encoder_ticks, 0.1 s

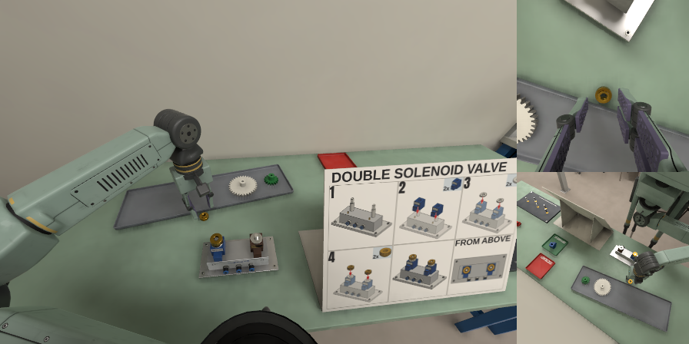R joints -87 102 74 119 72 98 109, 589 170 53, 0 0 -100, -59 81 0, 40. Torso joints 556. Base. Camera 241 1 475, 77 1 -64, 1 -100 0
1060,3209,2888,3404,2863,3161,3283,40,556,0,0,2048

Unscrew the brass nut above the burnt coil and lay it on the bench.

1047,3204,2885,3438,2889,3146,3292,43,555,0,0,2048
